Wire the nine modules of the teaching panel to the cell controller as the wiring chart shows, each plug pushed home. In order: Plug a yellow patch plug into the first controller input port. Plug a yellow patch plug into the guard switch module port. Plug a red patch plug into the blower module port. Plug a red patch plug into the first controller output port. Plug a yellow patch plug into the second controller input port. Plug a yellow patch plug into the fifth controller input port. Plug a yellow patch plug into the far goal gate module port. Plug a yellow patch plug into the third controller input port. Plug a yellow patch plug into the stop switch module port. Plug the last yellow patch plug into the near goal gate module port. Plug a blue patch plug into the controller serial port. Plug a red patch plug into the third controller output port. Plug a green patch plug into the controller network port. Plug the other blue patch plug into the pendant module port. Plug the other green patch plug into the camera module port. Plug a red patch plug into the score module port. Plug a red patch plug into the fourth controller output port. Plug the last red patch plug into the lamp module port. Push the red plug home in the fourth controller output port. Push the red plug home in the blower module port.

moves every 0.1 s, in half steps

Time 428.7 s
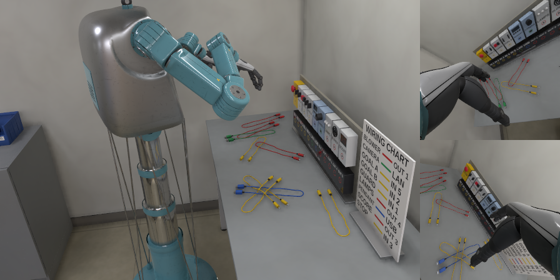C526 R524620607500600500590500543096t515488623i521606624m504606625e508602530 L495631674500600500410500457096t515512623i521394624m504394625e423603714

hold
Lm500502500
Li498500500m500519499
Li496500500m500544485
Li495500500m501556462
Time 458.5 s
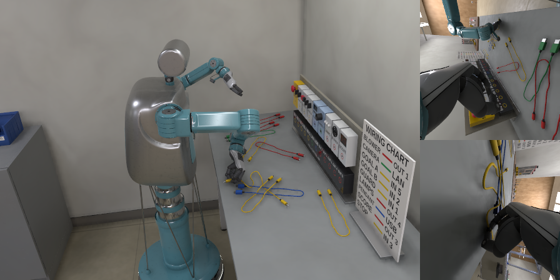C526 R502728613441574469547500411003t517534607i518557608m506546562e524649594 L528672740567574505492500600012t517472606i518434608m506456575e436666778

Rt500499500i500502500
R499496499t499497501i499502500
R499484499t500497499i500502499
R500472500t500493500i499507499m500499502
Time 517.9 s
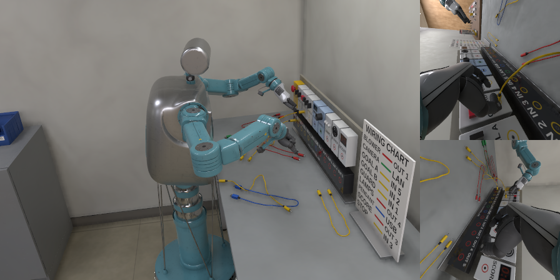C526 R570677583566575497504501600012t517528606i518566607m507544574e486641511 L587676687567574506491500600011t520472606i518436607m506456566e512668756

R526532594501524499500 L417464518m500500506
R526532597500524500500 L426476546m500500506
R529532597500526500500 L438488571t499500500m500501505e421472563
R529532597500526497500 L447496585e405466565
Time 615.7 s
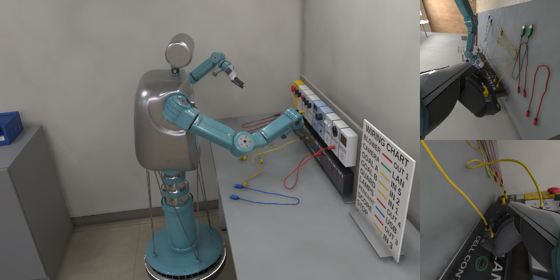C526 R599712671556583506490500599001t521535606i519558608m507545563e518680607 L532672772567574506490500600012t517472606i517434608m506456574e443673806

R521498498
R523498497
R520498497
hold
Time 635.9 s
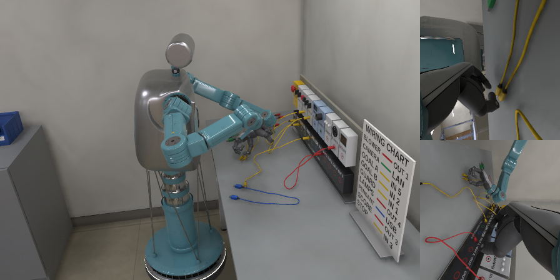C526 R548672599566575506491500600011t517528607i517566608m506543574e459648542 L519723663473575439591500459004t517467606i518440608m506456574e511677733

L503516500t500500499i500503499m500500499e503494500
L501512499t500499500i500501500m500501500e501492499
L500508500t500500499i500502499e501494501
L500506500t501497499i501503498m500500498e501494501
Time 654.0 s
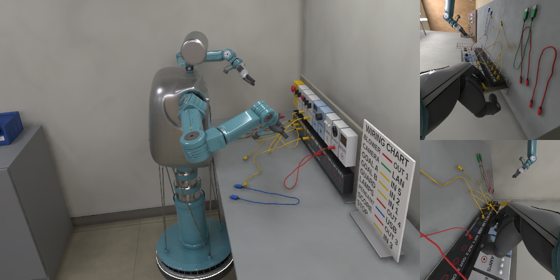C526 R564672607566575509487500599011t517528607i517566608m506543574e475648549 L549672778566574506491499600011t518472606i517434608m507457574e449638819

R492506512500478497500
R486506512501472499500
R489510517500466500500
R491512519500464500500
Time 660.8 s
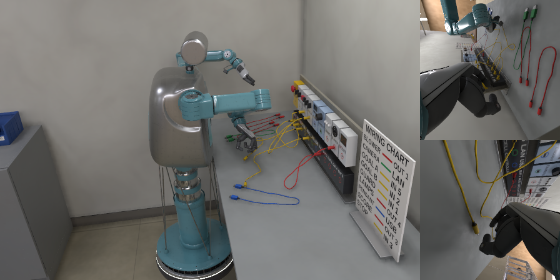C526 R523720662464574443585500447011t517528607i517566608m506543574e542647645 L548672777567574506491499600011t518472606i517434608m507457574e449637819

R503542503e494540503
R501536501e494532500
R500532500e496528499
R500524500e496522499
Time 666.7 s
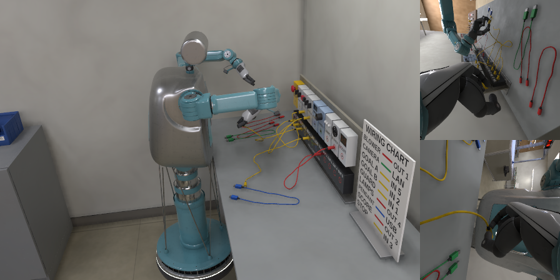C526 R522696691452574546430500428002t518534606i518558608m507545562e545637624 L548672777567574506491499600011t518472606i517434608m507457574e449637819

R510490518500536500500
R512490520500536500500
R513490518501536501500
R513490518503538500500
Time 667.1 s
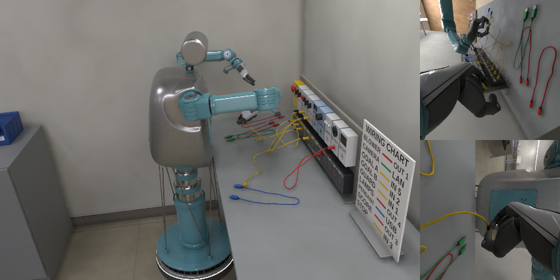C526 R525694695466574558414500450002t518534606i518558608m507545562e545636619 L548672777567574506491499600011t518472606i517434608m507457574e449637819

R516490518501538499500
R517490519500536500500
R517490519500536500500
R517490519500536500500
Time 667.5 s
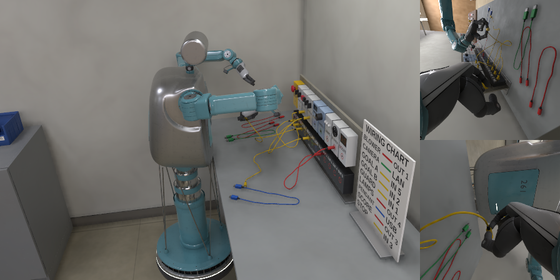C526 R529691700484575565403500475002t518534606i518558608m507545562e544634613 L548672777567574506491499600011t518472606i517434608m507457574e449637819

R519490518501536501500
R520490519501538501500
R522490521500538500500
R523490519500536500500
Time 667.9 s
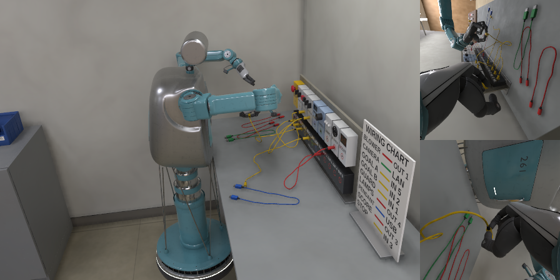C526 R535689704502574567400500503002t518534606i518558608m507545562e544632609 L548672777567574506491499600011t518472606i517434608m507457574e449637819

R523490519501536499500
R526490519501536499500
R527488521500538500500
R527488521500538500500
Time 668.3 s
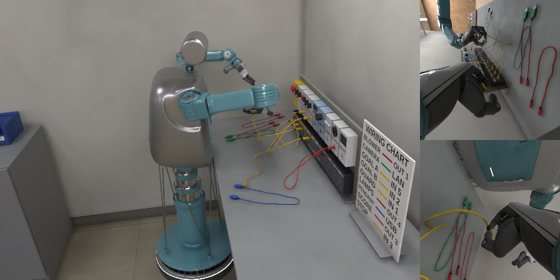C526 R541687708520574564405500530002t518534606i518558608m507545562e543628607 L548672777567574506491499600011t518472606i517434608m507457574e449637819

R527490521500536500500
R529490519500536500500
R530490520500536500500
R529490522501536499500
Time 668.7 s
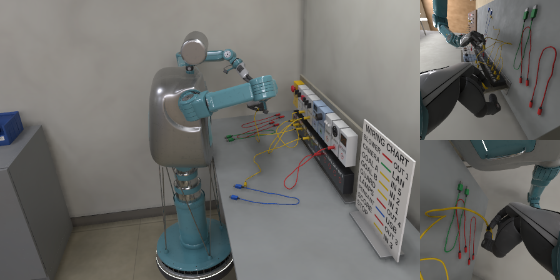C526 R548685713536574556416500554002t518534606i518558608m507545562e541621609 L548672777567574506491499600011t518472606i517434608m507457574e449637819

R529490522501536499500
R530490520500538500500
R530490520500538500500
R530490520500536500500t501507496i501493496
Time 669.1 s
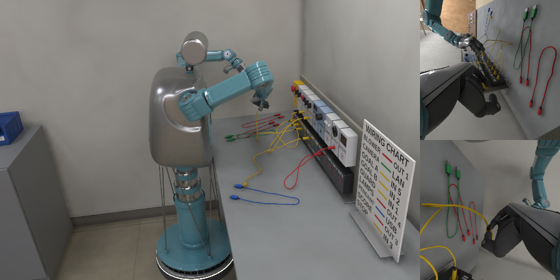C526 R555683717550574544434500575002t518534606i518558608m507545562e539610617 L548672777567574506491499600011t518472606i517434608m507457574e449637819

R530490520500536500500t501509495i502491495
R530490520500538500500t501508496i502492496
R530488520500538500500t501509495i502491495
R530488520499536499500t501511495i501490494
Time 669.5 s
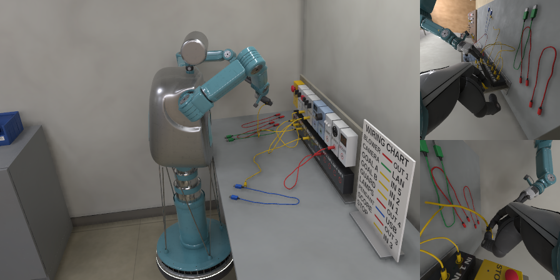C526 R562681720560575529457500590002t518534606i519558608m507545562e533599630 L548672777567574506491499600011t518472606i517434608m507457574e449637819

R532490522500536497500t501512494i501489493
R534492522501536499500t501511494i502490494e464476570
R540494522500536500500t501509495i502492495e470488563
R558504520500530500500t501508496i502492496e490510551
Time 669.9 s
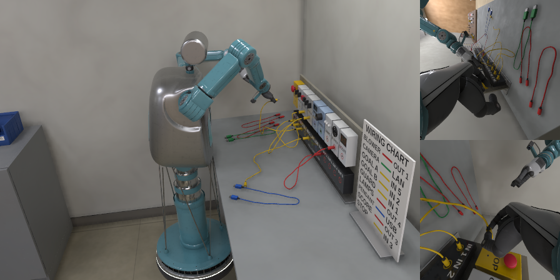C526 R571679724566574512482500598002t518534606i519558608m507545562e525593645 L548671777567574506491499600011t518472606i517434608m507457574e449637819

R574516518499522499500t501509495i502492495e511534538
R568522512500512500500t501511494i502490494e523542519
R551518507t501512493i501489493e523536508
R528510502t501511494i501490494e516522501
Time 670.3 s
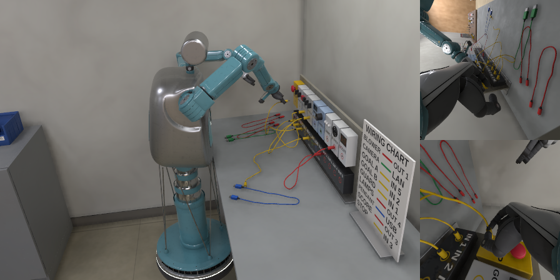C526 R584683726566575507490500600002t518534606i518558607m507545562e529601650 L548671777567574506491499600011t518472606i517434608m507457574e449637819

R510504501t501510495i502491495e510512496
Rt500506497i501494497e507506493
hold
hold
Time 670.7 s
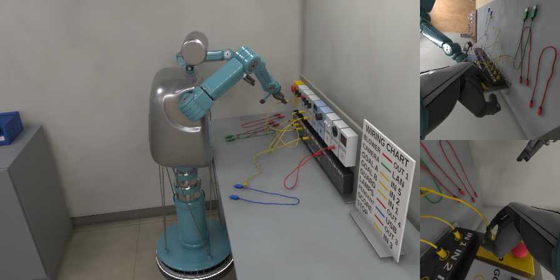C526 R584683727566574507490500600002t518534606i518558608m507545562e530602649 L548672777567574506491499600011t518472606i517434608m507457574e449637819

R500500500
hold
R501500499499502499500
hold
R499500501500500500500
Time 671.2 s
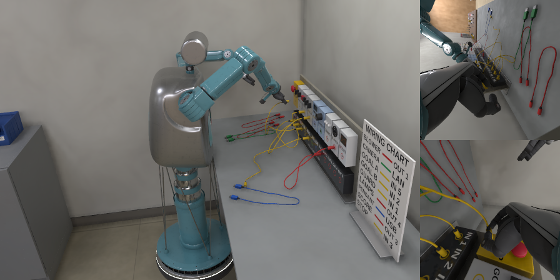C526 R585683726567574506491500600002t518534606i518558608m507545562e529602650 L548672777567574506491499600011t518472606i517434608m507457574e449637819

hold
Re511508486
Re518514478
Re518516478
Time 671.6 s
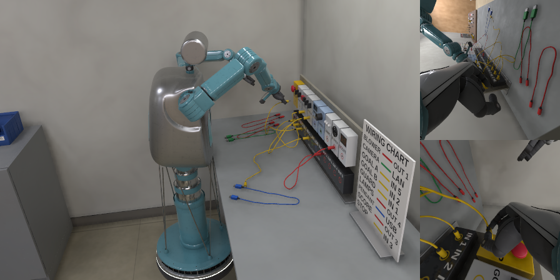C526 R584683727567574506491500600002t518534606i518558608m507545562e532604647 L548671777567574506491499600011t518472606i517434608m507457574e449637819

Re521520473
R500500500e525526465
Re526532464
Re527540463
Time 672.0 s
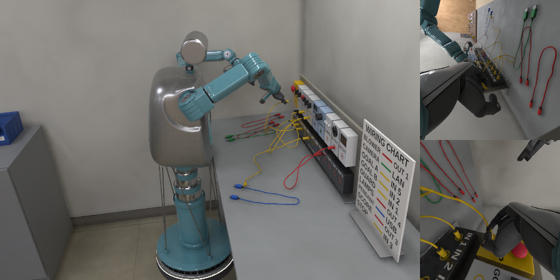C526 R584683727567574506491500600002t518534606i518558608m507545562e536609641 L548672777567574506491499600011t518472606i517434608m507457574e449637819

Re530552462
Re532564461 Le500500500
Re529574464
Re523578467
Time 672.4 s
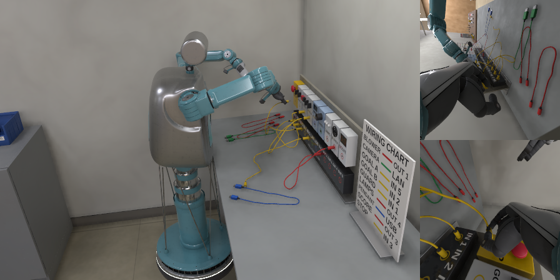C526 R584684727566574506491500600002t518534606i518558608m507545562e543622633 L548672777566574506491499600011t518472606i517434608m507457574e449637819

R500500500e518584473
Re512590481
Rt500508496i501493496e507594487
Rt501509495i502492495e500594497
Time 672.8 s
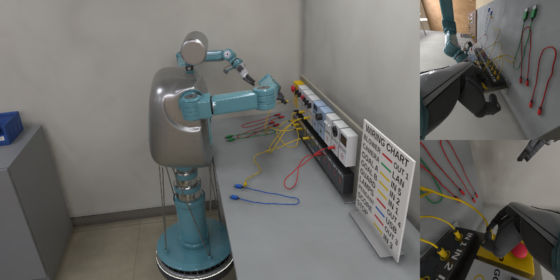C526 R584683727566574506490500600002t518534606i518558608m507545562e545641629 L548672777567574506491499600011t518472606i517434608m507457574e449637819

Rt500508496i501493496e493588502
Rt501510495i502491495
Rt501512494i502490494
Rt501508496i502493496e499506501
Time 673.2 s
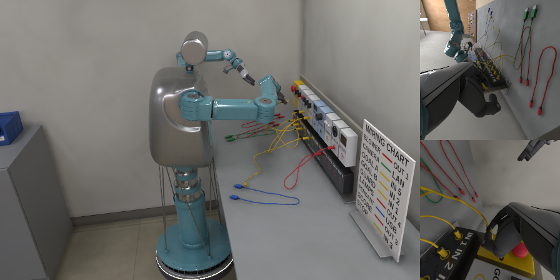C526 R585683726567574506491500600002t518534606i519558608m507545562e545652629 L548671777567574506491499600011t518472606i517434608m507457574e449637819

Rt501506497i501494497
Rt500506497
R500500500
hold
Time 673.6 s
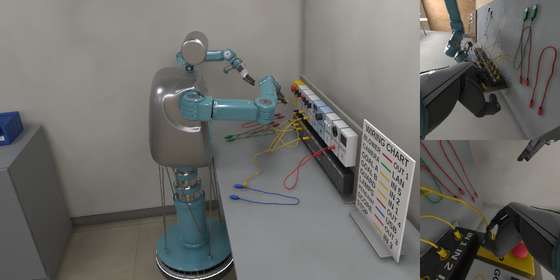C526 R584683726567574506491500600002t518534606i519558608m507545562e544653629 L548672777567574506491499600011t518472606i517434608m507457574e449637819

R504500501
R514502502499500507500
R520502502499500510500
R520498502
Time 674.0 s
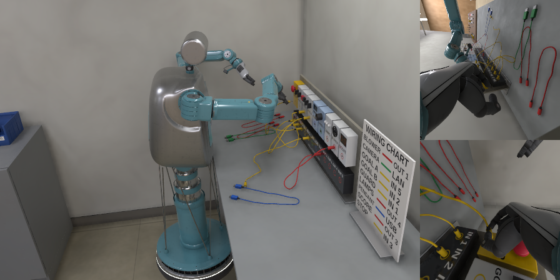C526 R587684727564577506491500600002t518534606i519558608m507545562e544652631 L548672777567574506491499600011t518472606i517434608m507457574e449637819

R517498502
R514500502
R513500501
R510500501
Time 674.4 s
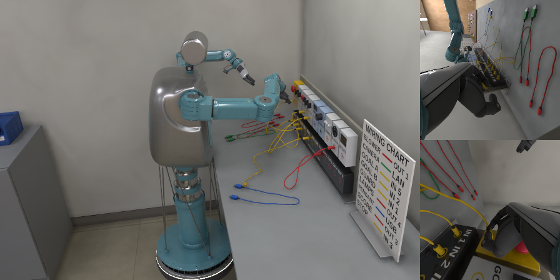C526 R590684727563577506491500600002t518534606i519558608m507545562e544652632 L548672777567574506491499600011t518472606i517434608m507457574e449637819

R507500501
R508500500
R508500500t501507496i501493496
Rt500509495i501492495
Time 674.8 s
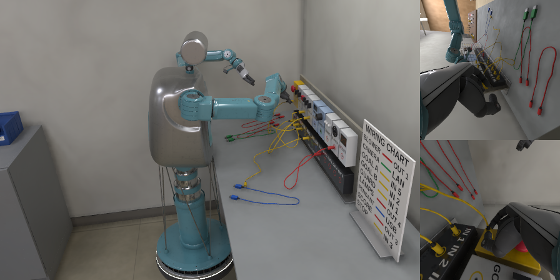C526 R591684727563577506490500600002t518534606i519558607m507545562e544651633 L548671777567574506491499600011t518472606i517434608m507457574e449637819

Rt501511494i502490494
Rt500513494i502489494
Rt501514493i503488493
Rt501516492i503486492
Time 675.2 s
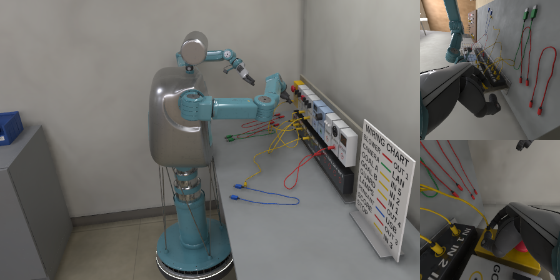C526 R591684727564577506491500600002t519535606i520558607m507545562e544651633 L548671777567574506491499600011t518472606i517434608m507457574e449637819

hold
Rt501515491i497488492
Ri503486491
hold
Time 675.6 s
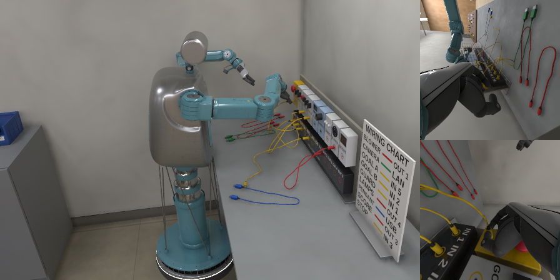C526 R591684728564577506490500600002t519534606i519558608m507545562e544651633 L548672778567574506491499600011t518472606i517434608m507457574e449637819

hold
R504500498
hold
R506500497
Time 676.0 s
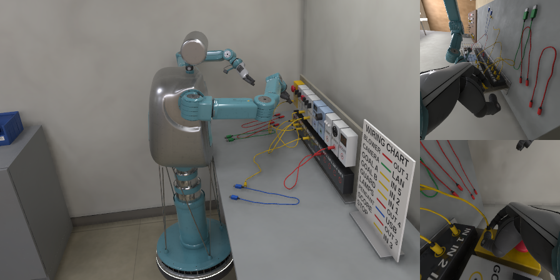C526 R591684728563577506490500600002t519534606i518558608m507545562e544651633 L548671778567574506491499600011t518472606i517434608m507457574e449637819

R510502496
R513502495
R515502495
R515500495
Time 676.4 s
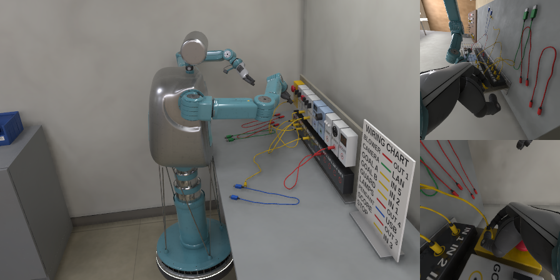C526 R592684728563577506490500599002t519534606i518558607m507545562e544651633 L548671778567574506491499600011t518472606i517434608m507457574e449637819

R518500495
R520500497
R521502495
R524502495
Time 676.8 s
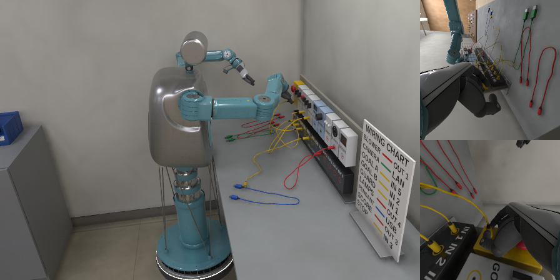C526 R594684728563577507490500599002t522535605i518558607m507545562e544651634 L548671777567574506491499600011t518472606i517434608m507457574e449637819

R527502495
R524500495500502500500t497515492
hold
hold
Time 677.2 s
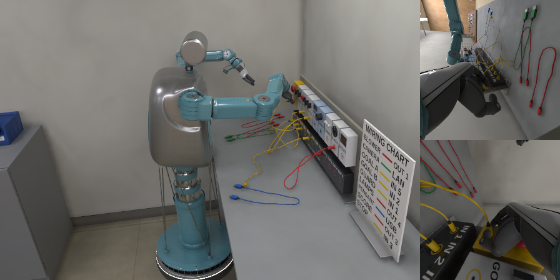C526 R595684728563577507490500599001t523535605i519557607m507545562e544651635 L548671777567574506491499600011t518472606i517434608m507457574e449637819

hold
hold
hold
R514500494
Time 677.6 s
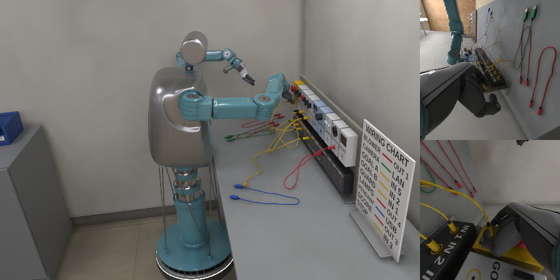C526 R595684728563577507490500599001t523535605i519557607m507545562e544651635 L548671777567574506491499600011t518472606i517434608m507457574e449637819

R510500493
R506502494
R504504496
R503506497
